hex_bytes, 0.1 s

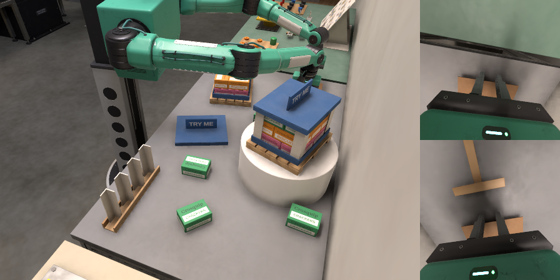R 402 761 1136, 0 100 0, -93 0 38, 26. L 473 758 1316, 0 100 2, 93 0 -37, 26. Base. Camera 778, 0 66 75, 100 0 0

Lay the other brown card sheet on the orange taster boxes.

800800800800800800C32800800800800800800C3A800800800
